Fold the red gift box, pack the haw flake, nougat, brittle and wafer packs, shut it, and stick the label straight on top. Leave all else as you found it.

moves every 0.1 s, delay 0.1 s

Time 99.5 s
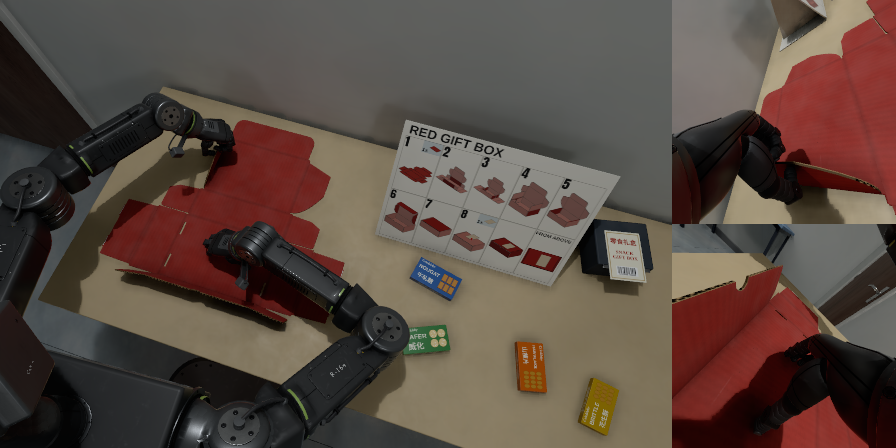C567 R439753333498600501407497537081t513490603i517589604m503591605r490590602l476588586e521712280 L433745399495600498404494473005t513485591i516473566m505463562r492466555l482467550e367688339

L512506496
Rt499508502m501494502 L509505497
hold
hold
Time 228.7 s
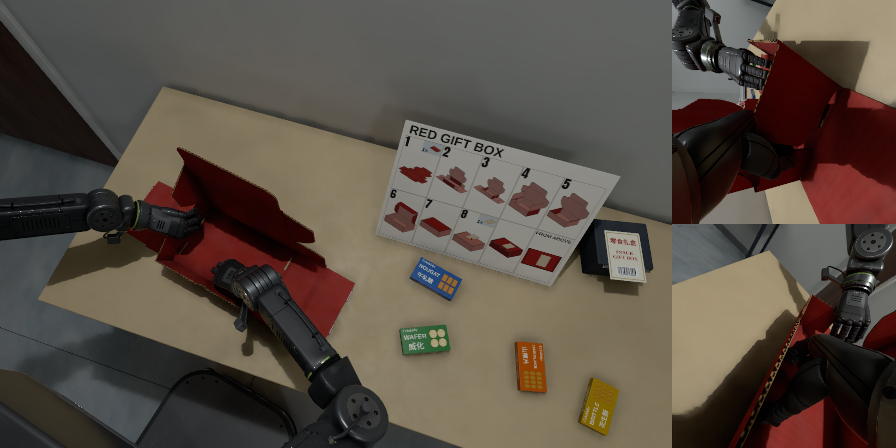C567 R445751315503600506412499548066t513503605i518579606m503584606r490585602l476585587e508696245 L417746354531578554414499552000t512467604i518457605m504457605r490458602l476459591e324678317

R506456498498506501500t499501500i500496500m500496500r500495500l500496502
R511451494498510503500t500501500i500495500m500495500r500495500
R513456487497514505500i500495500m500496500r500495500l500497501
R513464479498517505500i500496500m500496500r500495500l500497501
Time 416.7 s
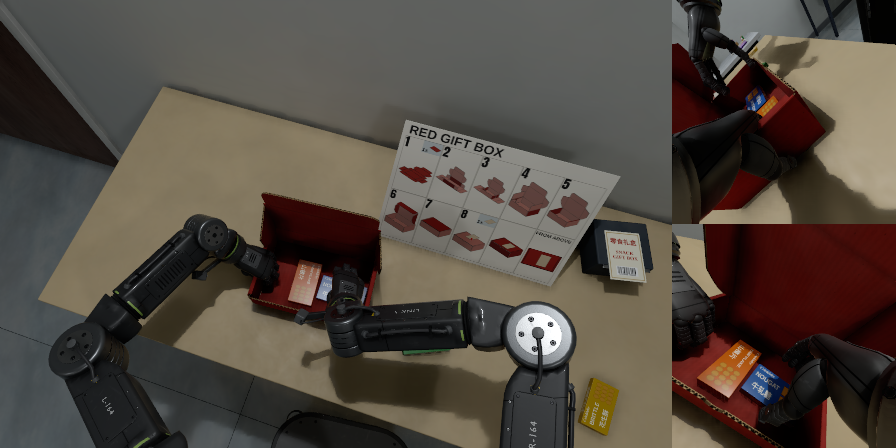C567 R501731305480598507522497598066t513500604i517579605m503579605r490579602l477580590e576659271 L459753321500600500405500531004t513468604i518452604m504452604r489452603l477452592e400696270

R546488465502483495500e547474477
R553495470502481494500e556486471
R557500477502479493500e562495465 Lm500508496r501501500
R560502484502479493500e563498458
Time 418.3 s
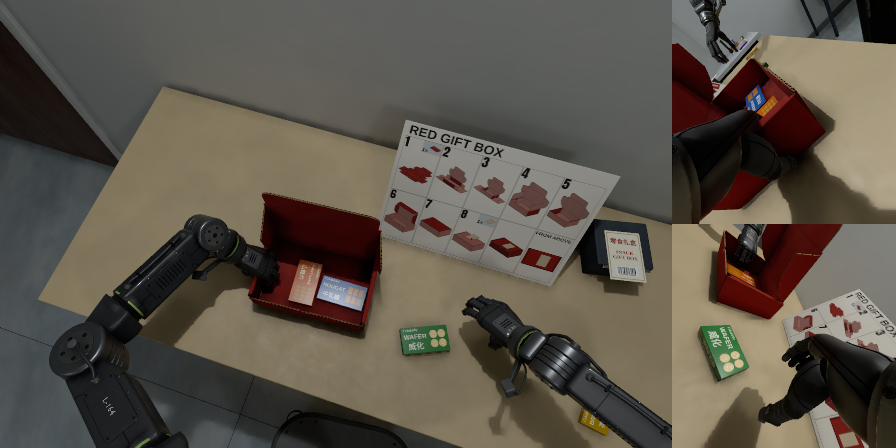C567 R579731286500600510441492580066t513500604i517579605m503579605r490579602l477580590e633669202 L459753321500600500405500531004t513468604i518452604m503452603r489452603l477452592e400696270

R555501468502482494500
R555501468502482494500
R554502467501483494500
R554503467501484495500
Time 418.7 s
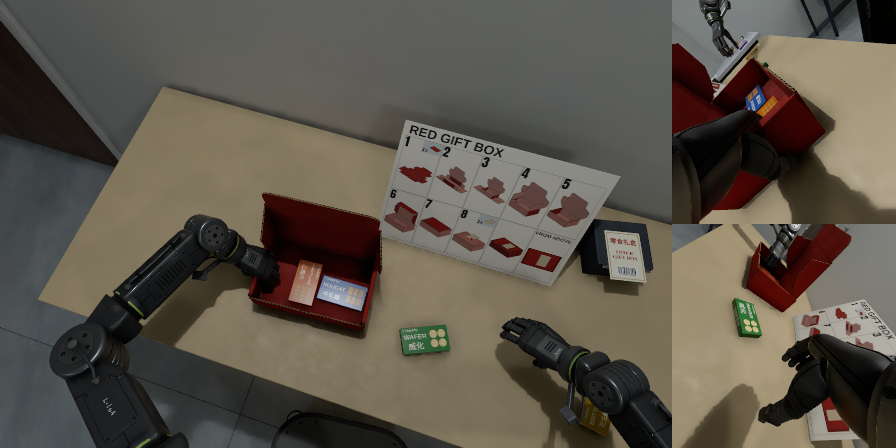C567 R598731276504599514425494566066t513500604i517579605m503579605r490579602l477580590e632674185 L460753321500600500405500531004t513468604i518452604m503452603r489452603l477452592e400696270

R552503466500487496500
R552503465500490497500
R551503463500493497500
R550504463500495497500e491510476
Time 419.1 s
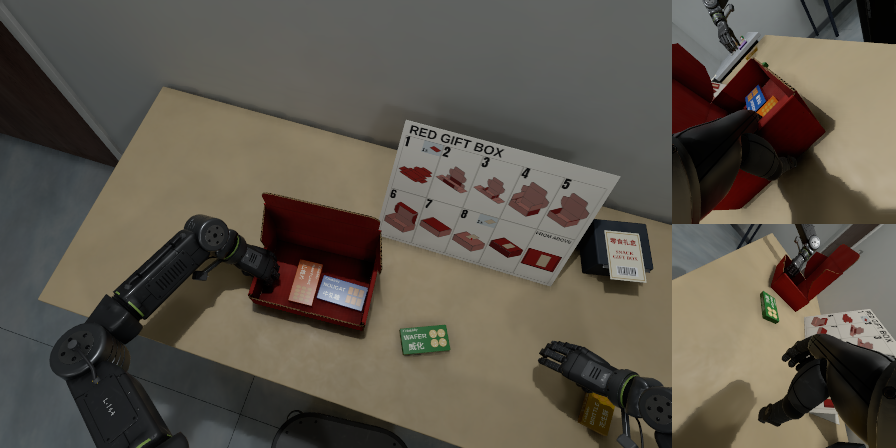C567 R616732265505599516416496555066t513500604i517579605m503579605r490579602l477580590e629677174 L460753321500600500405500531004t513468604i518452604m503452603r489452603l477452592e400696270

R546503466499496498500
R540503470499497498500
R531502476
R522502482499498499500 Lr500501500
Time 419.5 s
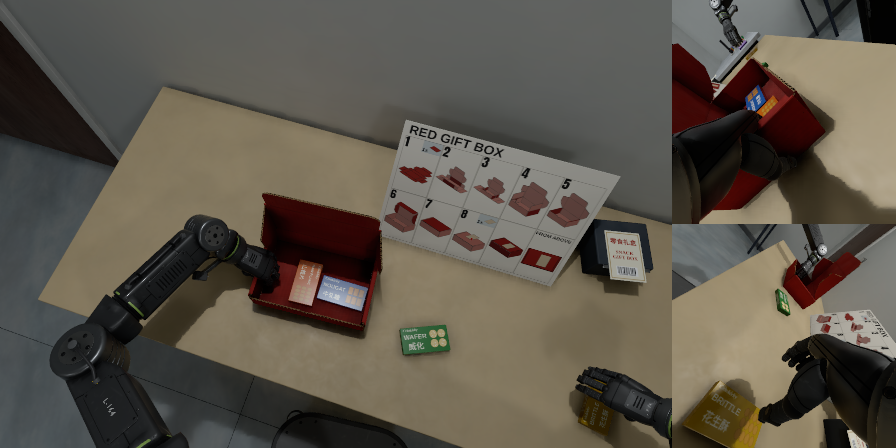C567 R632733254507598517414497551066t513500604i517579605m503579605r490579602l477580590e627679168 L460753321500600500405500531004t513468604i518452604m503452603r489452603l477452592e400696270

R513501489
hold
Lr500499500
hold
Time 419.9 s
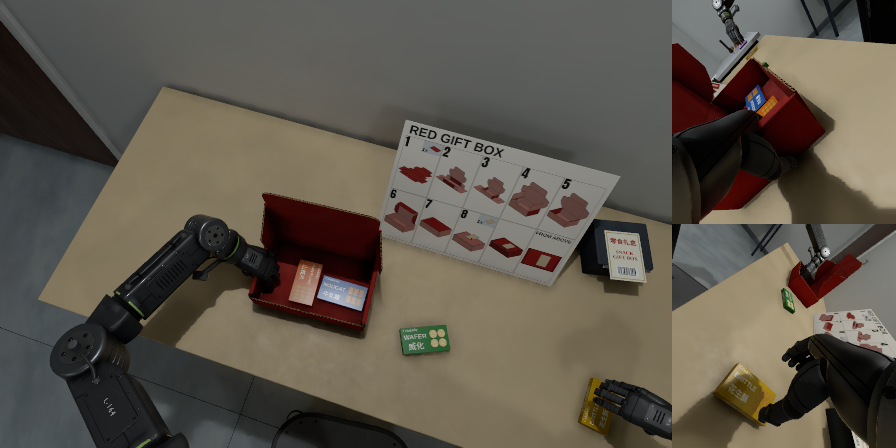C567 R636734251507598516414497550066t513500604i517579605m503579605r490579602l477580590e626679167 L460753321500600500405500531004t513468604i518452604m503452603r489452603l477452592e400696270

hold
Lt502472485i499518491m501507497r501506497
hold
R498499500 Lt503472485i499519490m501507496r500504498
hold
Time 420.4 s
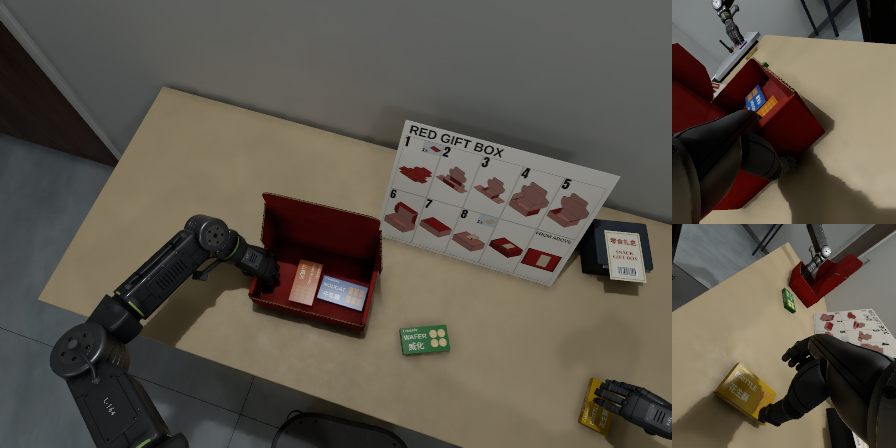C567 R636734251507598516414498550066t513500604i517579605m503579605r490579602l477580590e626679168 L460753321500600500405500531004t512468604i516452604m504452604r490453602l477452592e400696270

hold
hold
R500503499t500498500i500502500m500502500r500502500l500502499
R501508499500499500500
R502514499500498500500 Lt503471484r500502500
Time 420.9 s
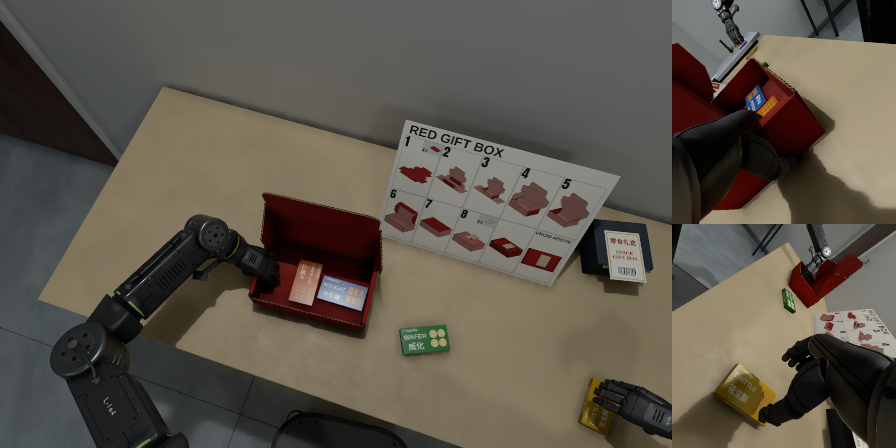C567 R636734251507598516414498550068t513499604i517580605m503580605r490580602l477580590e627679168 L460753321500600500405500531004t513468604i518452604m504452603r489453602l477452592e400696270

R503519500
R503522501500498499500
R503523500500498499500
R502524500 Lr500501500
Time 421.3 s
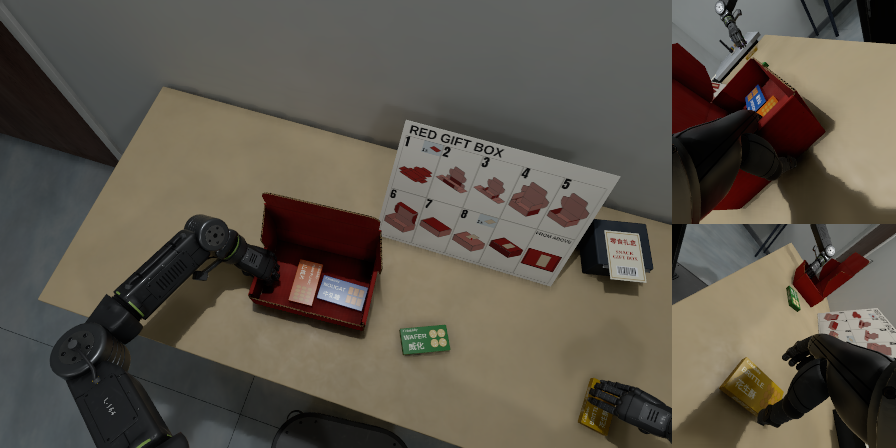C567 R637741251507598516412498548070t513498604i517581605m503580605r490580602l477580590e628678171 L460753321500600500405500531004t513468604i518452604m504452603r489452603l477452592e400696270

R501523500
R501521499500499500500
R500518499
R500514499 Lr501500500
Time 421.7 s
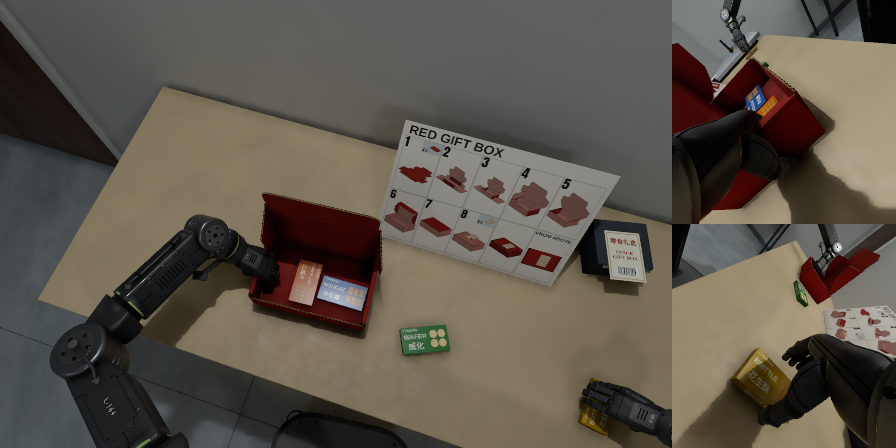C567 R638749251506599516412498547070t513498604i517581605m503580605r490580602l477580590e629678174 L460753321500600500405500531004t513468604i518452604m504452603r489452603l477452592e400696270

R499510499
R499505499e502496504
Lt504471484r500502499
hold
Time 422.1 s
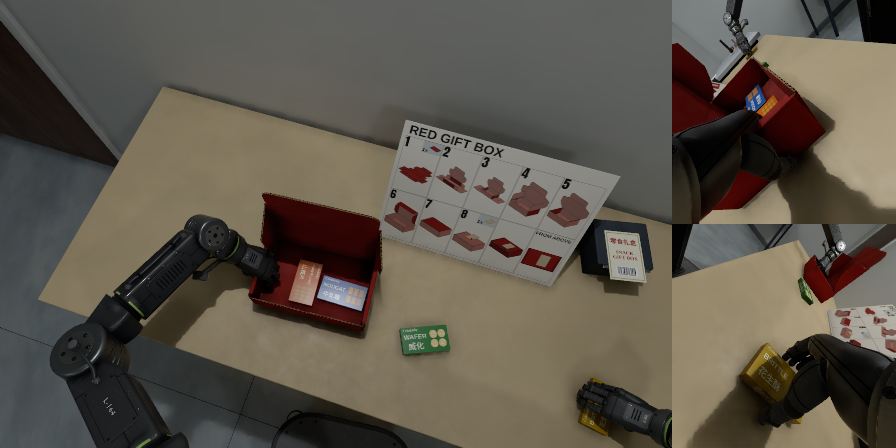C567 R638753251506598516412498547070t513498604i517581605m503580605r490580602l477580590e630677176 L460753321500600500405500531004t513468604i518452604m504452603r490452604l477452592e400696270

hold
hold
Rt500504500i500497500m500497500r500496500l499497501
Rt500506500i500495500m500495500r500494500l499495502
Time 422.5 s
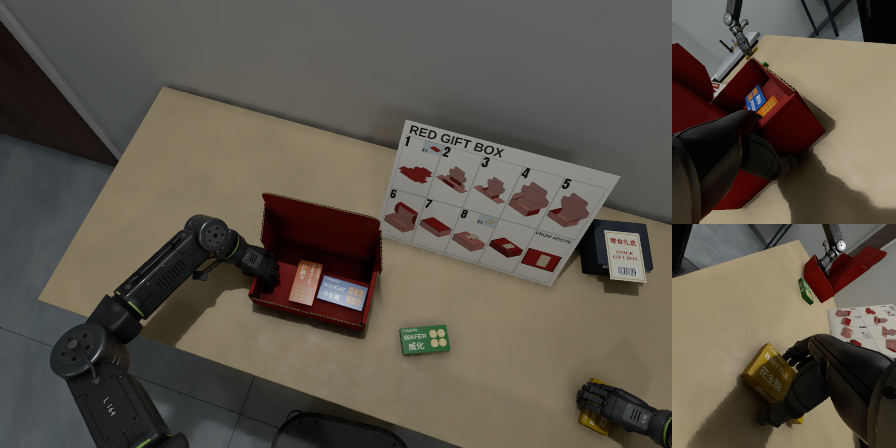C567 R638753251506598516412498547069t513498604i517580605m503580605r490580602l477579590e630677176 L460753321500600500405500531004t513468604i518452604m504452603r489452603l477452592e400696270

Ri500495500r500494500l499494502
Rt500506500i500495500m500495500r500494500l500495500
Rt500506500i500495500m500495500r500494500l500497500
Ri500495500m500495500l500500499
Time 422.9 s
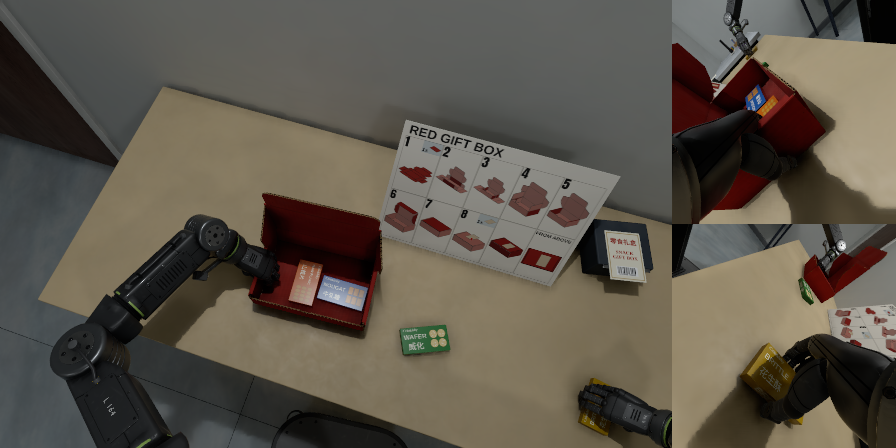C567 R638753251506598516412498547055t513506604i517573605m503574605r490572602l478569593e630677176 L460753321500600500405500531004t513468604i518452604m504452603r489452603l477452592e400696270

Rt500505500i500495500m500495500r500495500l499502498
Rt499500500i500495500m500495500r499500500
Rt500502500i500499500m500499500l499500498
Rt500508500i500498500r500499500l500498499
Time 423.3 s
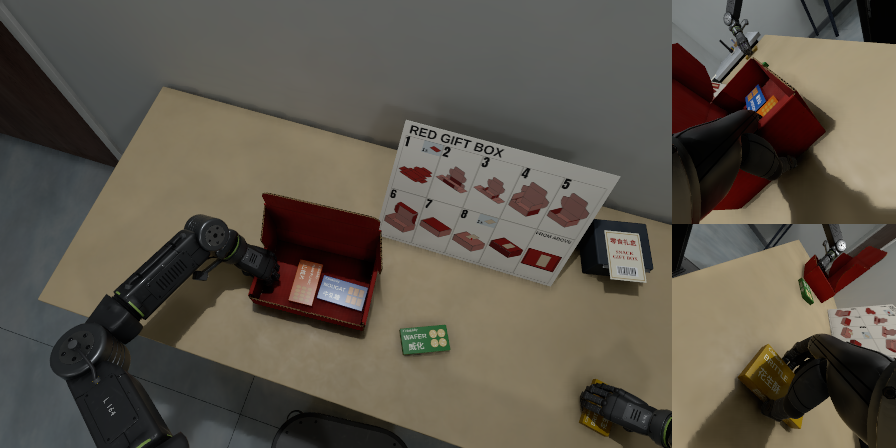C567 R638753251506598516412498547052t513506604i517570605m503570605r489570602l477570592e630677176 L460753321500600500405500531004t513468604i518452604m504452603r489452603l477452592e400696270

Rt501515499i500496500m500499499
Rt501516499i500494500m500497499
Ri500493500r500498500
Ri500491500m500495500l500499500
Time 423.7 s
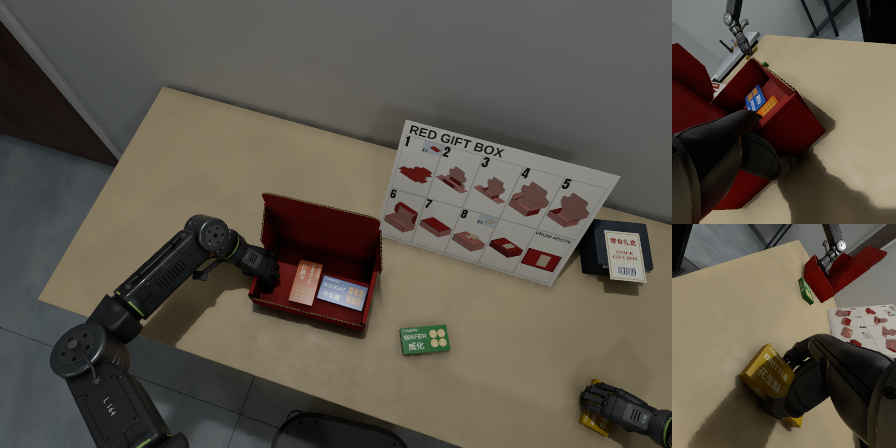C567 R638753251506598516412498547049t513508605i517570606m503571606r489570602l477567591e630677176 L460753321500600500405500531004t513468604i518452604m504452603r489452603l477452592e400696270

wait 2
R500489499
R499478500
R496462501
R489453504
R476455511500499500500
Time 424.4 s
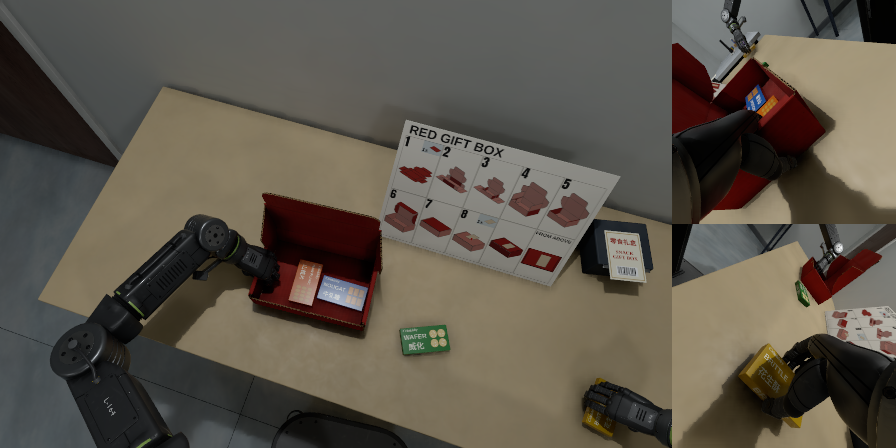C567 R637745252507598516412498547049t513508605i517570606m503571606r489570602l477567591e628677172 L460753321500600500405500531004t513468604i518452604m504452603r489452603l477452592e400696270

R462465519500498500500
R452478526500497500500
R447486529500497500500
R445490529501497501500t499515498i500492499r500498500
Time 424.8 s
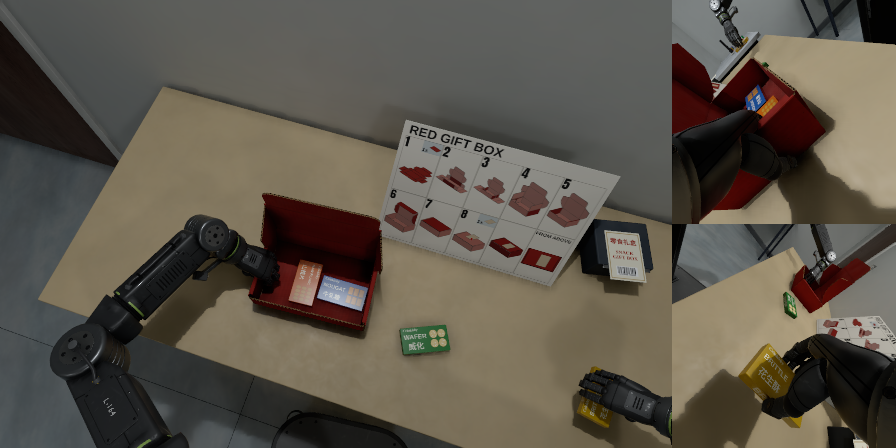C567 R625733258507598516411499545049t513508605i517570606m503570606r489570602l477567591e629675174 L460753321500600500405500531004t513468604i518452604m504452603r489452603l477452592e400696270

R444491528501497501500
R444491527501497501500
R443492527500496501500
R443493525
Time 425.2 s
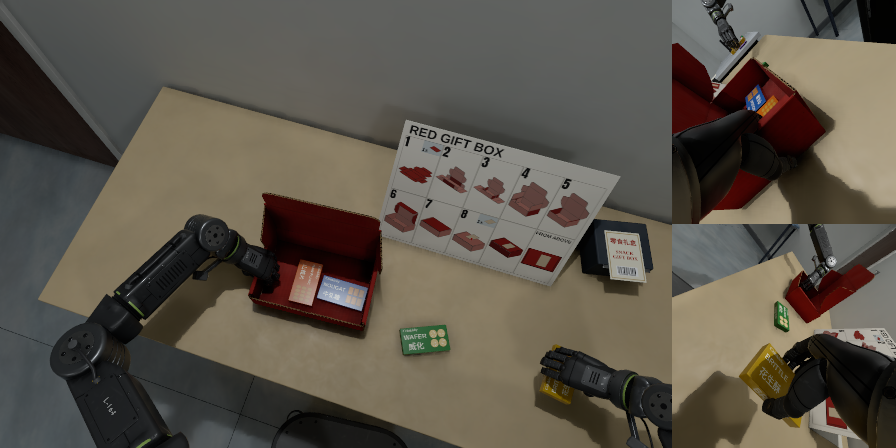C567 R606731268506598516409499542049t513509604i518570605m503571606r489570602l477567591e632673183 L460753321500600500405500531004t513468604i518452604m504452603r489452603l477452592e400696270

R442494523501497501500
R440494519501497500500e504492541 Lm499508496r500501500
R439494517501496500500e502489545 Le501499501
R438494516501496501500
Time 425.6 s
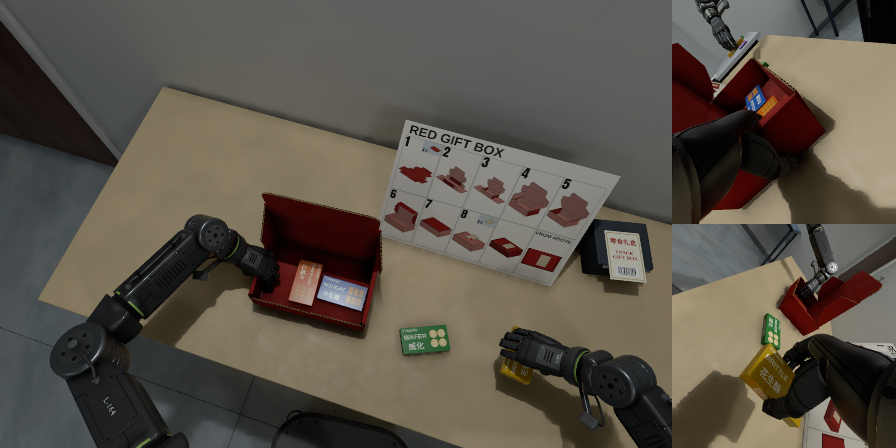C567 R587729276506598516408499538049t513509604i518570605m503571606r489570602l477567591e633671197 L460753321500600500405500531004t513468604i518452604m504452603r489452603l477452592e400696270

R439494516501496501500 Lr500499500
R439494515500497501500
R439495515500496500500
R439495515e484486560 Lt504472485i498518491m501506498r501506497
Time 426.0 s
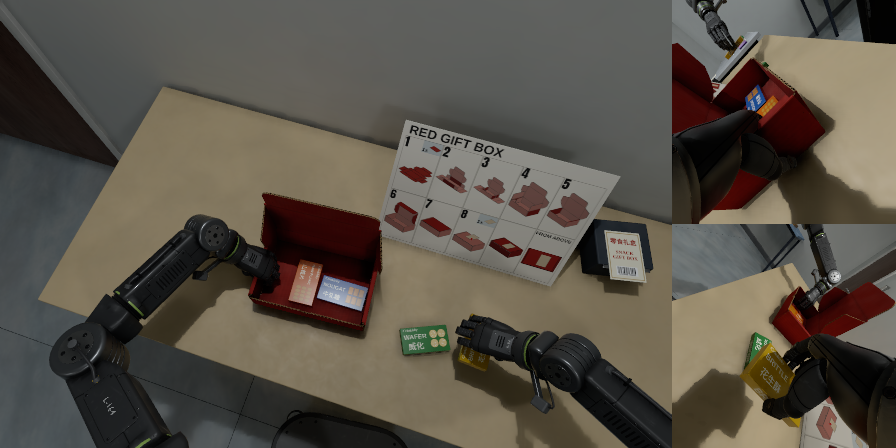C567 R566727282505598517406499535049t513509604i518570605m503571606r489570602l477567591e631667214 L460753321500600500405500531004t513468604i518452604m503452603r489451603l477452592e400696270

R439496516501496501500e478486561
R439496516501497501500
R439497516501496501500 Lt503471484m501507496r500503499
R439497515
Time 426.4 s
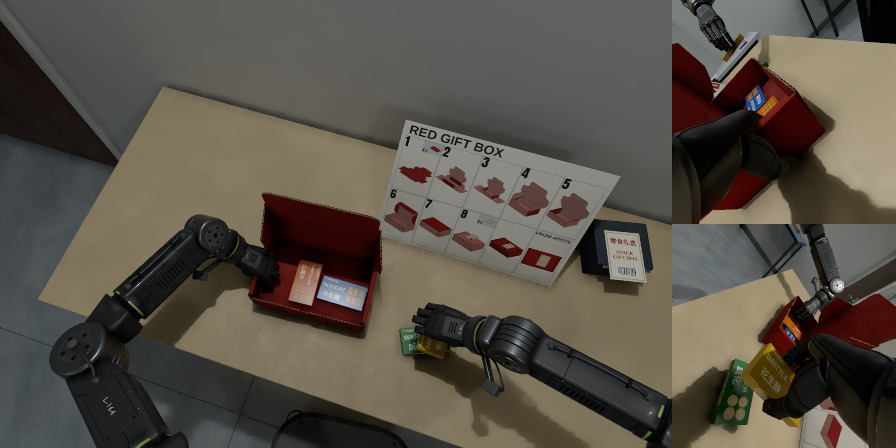C567 R546726287504598517405499531049t512509604i518570605m503571606r489570602l477567591e623663235 L460753321500600500405500531004t514468604i519452604m503452604r489453602l477452592e400696270

R439498514501496501500t501514499
R439499513
R439499512500496500500e454498548
R438500512500496500500e451498545
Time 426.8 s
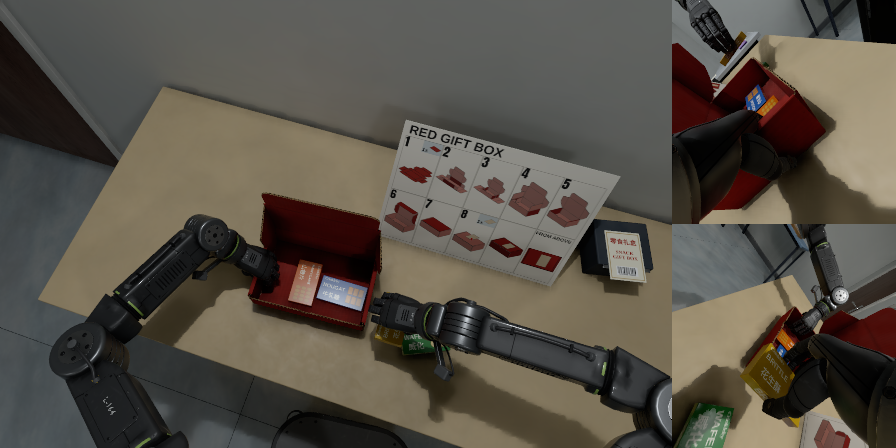C567 R525725292503598517404499527049t513509604i518570605m503571606r489570602l477567591e609662252 L459753321500600500405500531004t513468604i519452604m504452603r489453603l477452592e400696270

R438500514e448499541
R440501518501497501500e446503537
R443503524
R448505532501498501500
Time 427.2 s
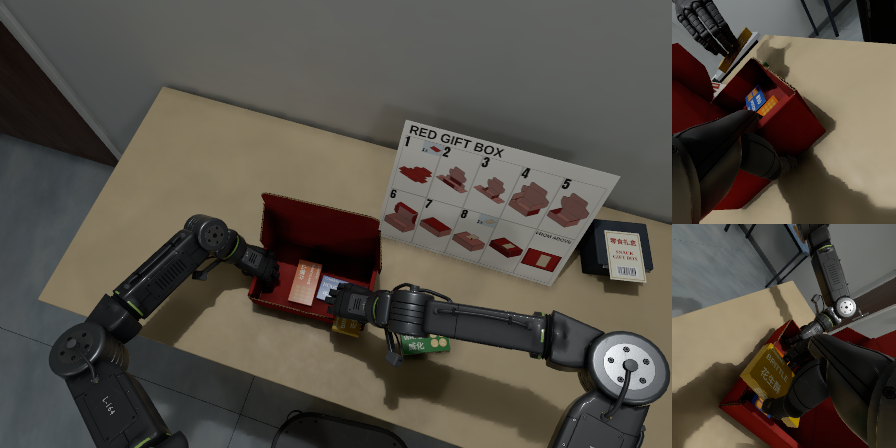C567 R504725298503599516403499523049t513509605i518570605m503571606r489569602l477567591e591662265 L459753321500600500405500531004t513468604i519452604m504452603r489453603l477452592e400696270

R454509537
R462518539
R469527537 Li497519490r501502500
R481536527
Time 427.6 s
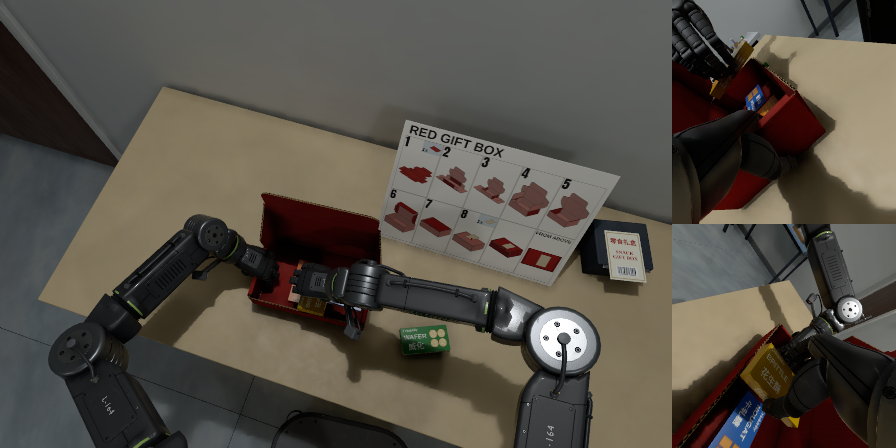C567 R489730310502599516402499522049t513509605i518570605m503571606r489569602l477567591e575669272 L459753321500600500405500531004t513468604i519452604m504452603r489453603l477452592e400695270

R491539515e480526504
R499536506 Lr500501500
R501528502
R502517500
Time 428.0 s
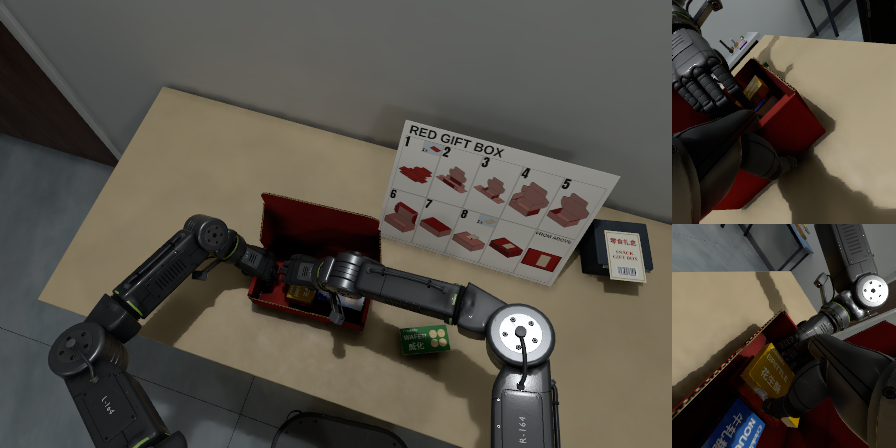C567 R485742315502599517402498522049t513509605i518570605m503571606r489569602l477567591e570677273 L459753321500600500405500531004t513468604i518452604m504452603r489452603l477452592e400695270

R501507500 Lr500500499
R501502499
hold
Lr500503499
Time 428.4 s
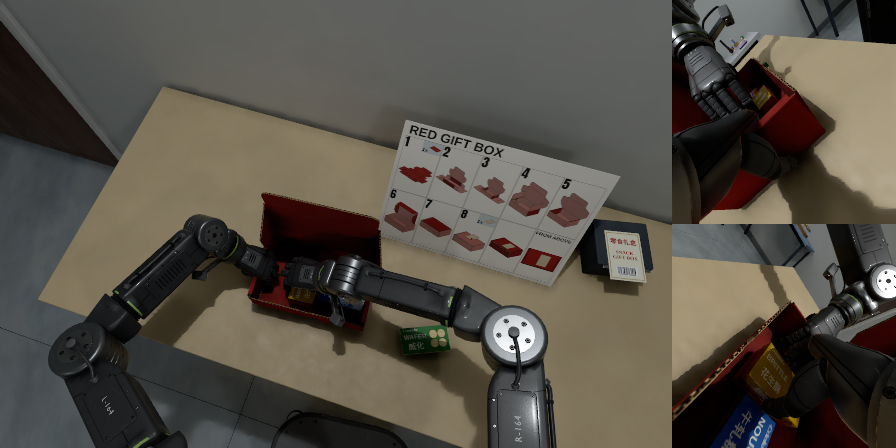C567 R485745316502598517402498522049t513509605i518570605m503571606r489569602l477567591e570678273 L459753321500600500405500531004t513468604i518452604m504452603r489452603l477452592e400695270

hold
hold
hold
R502499498
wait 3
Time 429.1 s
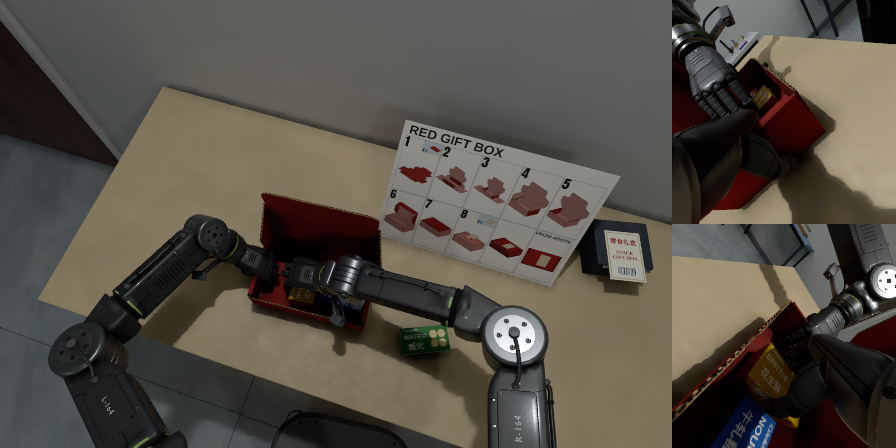C567 R485745316502598517402498522049t513509605i518570605m503571606r489569602l477567591e570678273 L459753321500600500405500531004t513468604i518452604m504452603r489452603l477452592e400695270

hold
R501500499
R501502499
R501504499 Lm500508496r500501500
R501505499
R500505499
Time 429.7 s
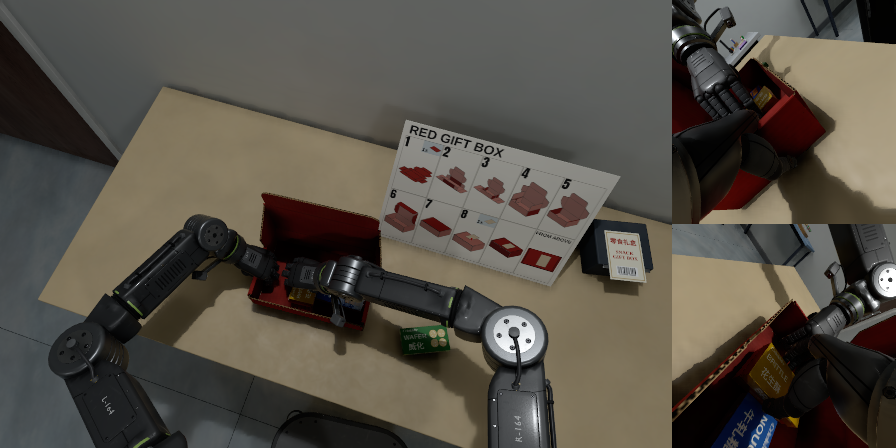C567 R485746316502598517402498522049t513509605i518570605m503571606r489569602l477567591e570679273 L459753321500600500405500531004t513468604i518452604m504452603r489452603l477452592e400695270

R500505499
R500505499
R501499499 Lr501500500
hold
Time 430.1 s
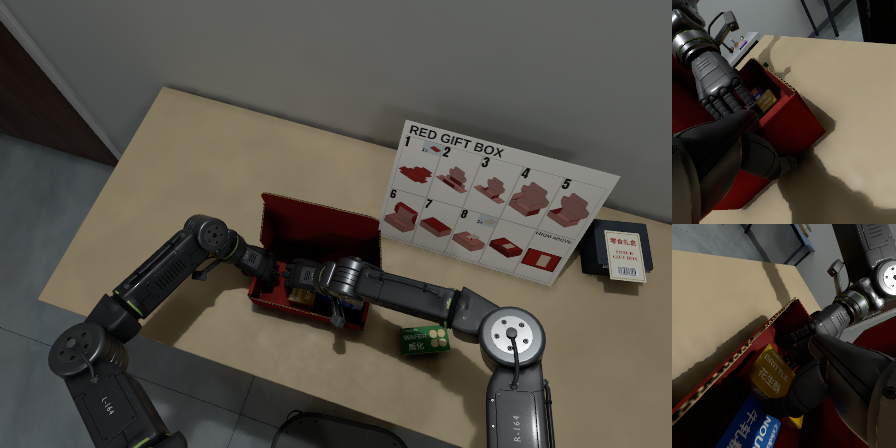C567 R485748316502598518402498522049t513508605i518570605m503570606r489570602l477567591e569680273 L459753321500600500405500531004t513468604i518452604m504452603r489452603l477452592e400696270

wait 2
Lr500502500
hold
Rt501513499i499493500m501496499
Rt500505500i500497500m500498500r500499500 Lr499498500
Rt500499500i500501500m500501500r500501500
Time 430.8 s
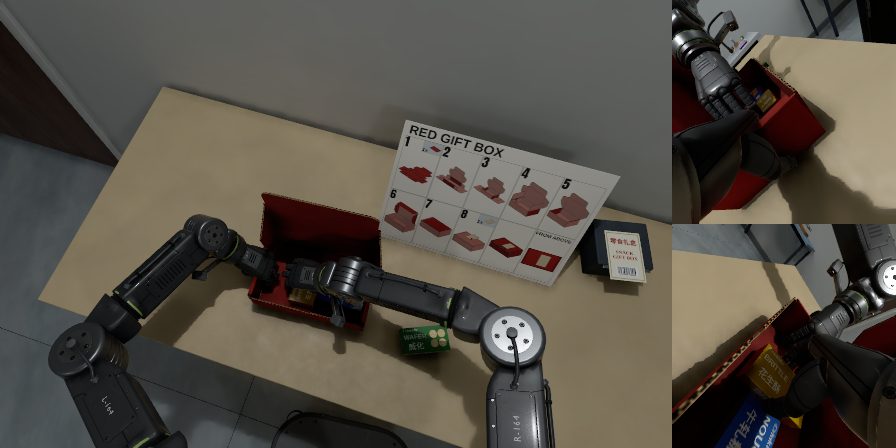C567 R485747316502598517402498522050t513508605i517571605m503571606r489570602l477567591e570680273 L459753321500600500405500531004t513468604i518452604m504452603r489451604l477452592e400695270

Rt500499500l500501500
Rt500498500i500502500m500502500r500502500l500503500 Li498518491m500506498r501506497
Rt500498500i500502500m500503500r500503500l500504500 Lr501508497
Rt500495500i500504500m500505500r500505500l500505500
Rt500495500i500505500m500505500r500506500l500508499 Lm501507496r501503499
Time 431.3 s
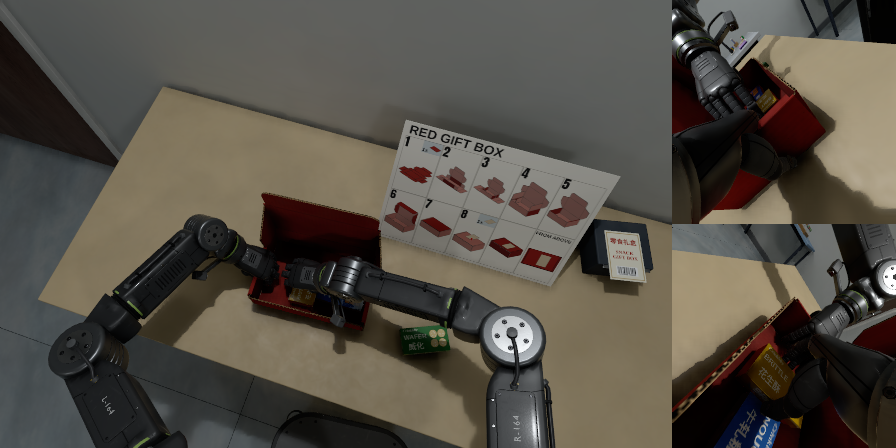C567 R485747316502598517402498522057t513505605i517574605m503574606r489574602l477571591e570680273 L459753321500600500405500531004t513468604i520452604m503452604r489453602l477452592e400695270

Lr501502500
Rt499498500
Rl500501500
Lr500501499
hold
Rl500501500
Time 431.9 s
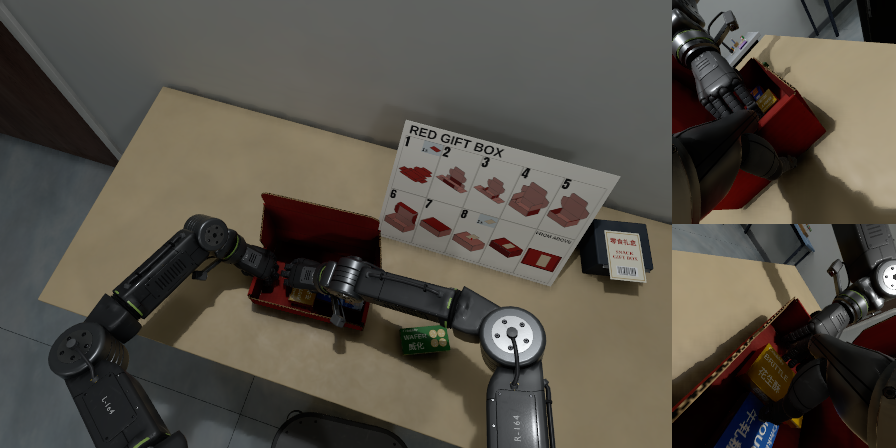C567 R485747316502598517402498522064t512500605i518577605m503577606r489578602l477578590e570680273 L459753321500600500405500531004t514468604i520452604m504452603r489452603l477452592e400695270

Rt500501500 Lr500503499
Rl500501500
hold
R501496498t500495500i500505500m500505500r500505500l499504498
R501488498
R502478495 Li497519490r500502499
R503467491
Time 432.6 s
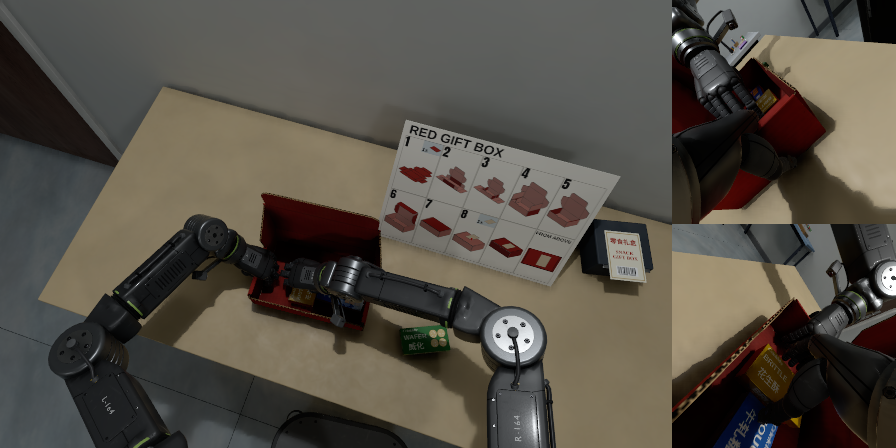C567 R485745316502598517402498522073t512497605i518582605m503582606r489582602l477580590e570678273 L459753321500600500405500531004t514468604i520452604m504452603r489453603l477452592e400695270

R507460485500501500500
R512460478500503501500e522470495
R519465472499505501500
R527473468498508502500
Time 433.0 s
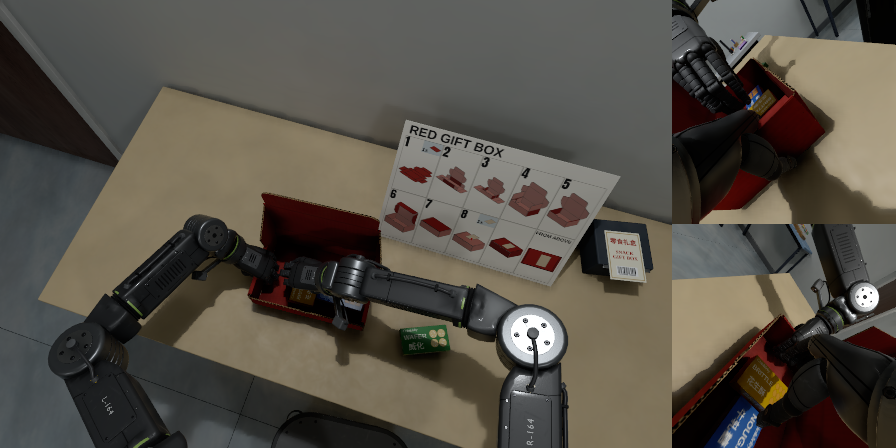C567 R488733311502598518403498524074t512496605i518582605m503582606r489583602l477580590e577668271 L459753321500600500405500531004t513468604i516452604m504452603r489452603l477452592e400695270

R534481468497511503500
R540488469496514504500
R542494472496516504500
R543498476495517504500
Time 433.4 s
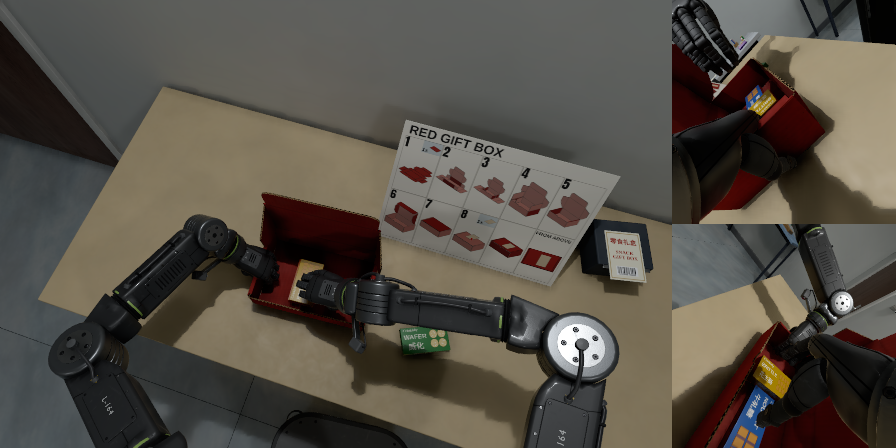C567 R499727300500599515407495536074t512496605i518582605m503582606r489583602l477580590e592665265 L459753321500600500405500531004t513468604i516452604m504452603r489452603l477452592e400695270

R542500479495518504500
R539502483495519505500e535509475
R536504486495519505500e531509476
R534506490495519504500
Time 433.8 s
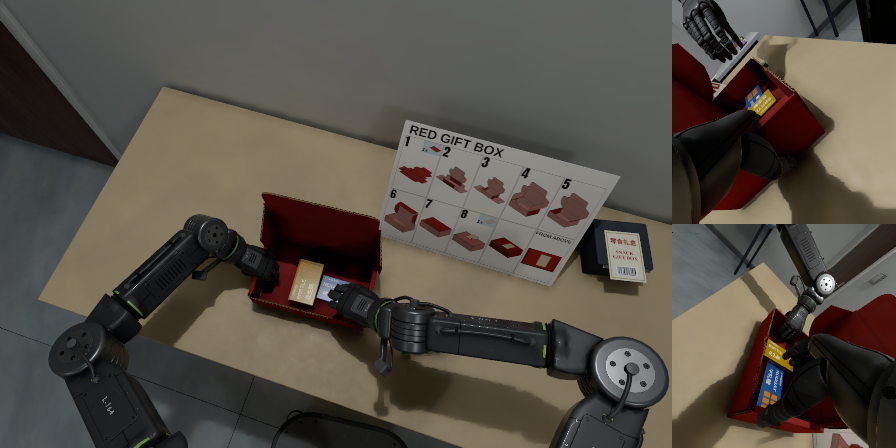C567 R513727294497599510417492556074t512496605i518582605m503582606r489583602l477580590e605669257 L459753321500600500405500531004t513468604i516452604m504452603r489452603l477452592e400696270

R532505492495519504500
R532506493496519504500
R531506492496519505500
R531506493496519505500
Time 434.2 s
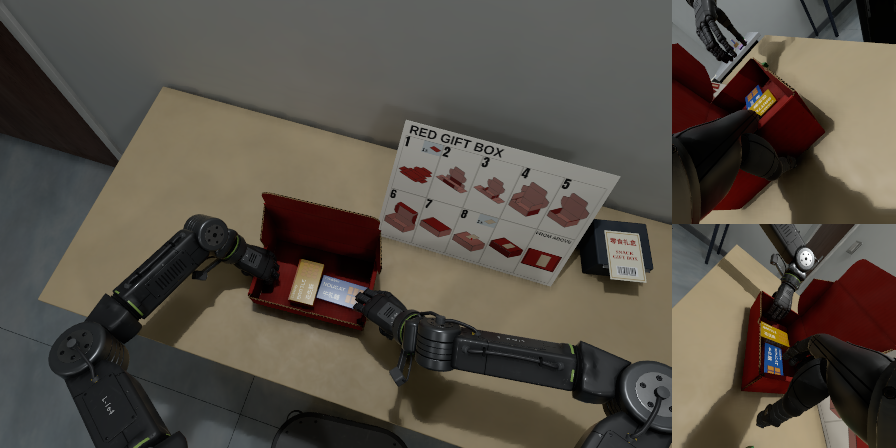C567 R523728291494600506432492573074t512496605i518582605m503582606r489583602l477580590e614673249 L459753321500600500405500531004t513468604i516452604m504452603r489452603l477452592e400695270

R530506493496519505500
R529507493495519504500
R528508493495519504500
R527510494496519504500
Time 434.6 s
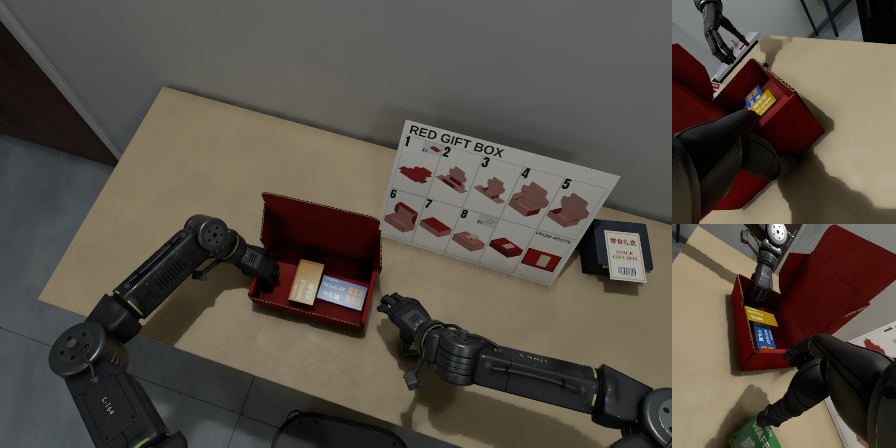C567 R533731289489599502451492587074t512496605i518582605m503582606r489583602l477580590e620676240 L459753321500600500405500531004t513468604i516452604m504452603r489452603l477452592e400695270

R526512494496519505500e512508479
R524515494496519505500 Lt504470484m500508496r501501500
R522520493496519505500
R521525494496519504500
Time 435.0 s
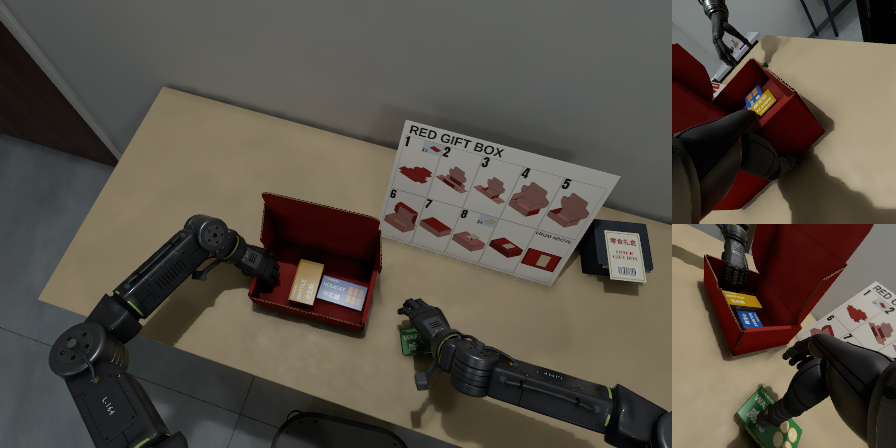C567 R542735287483599501472495596074t512496605i518582605m503582606r489583602l477580590e624680233 L459753321500600500405500531004t513468604i516452604m504452603r489452603l477452592e400695270

R519530494496517504500
R513533496
R507532497499506501500
R502527498
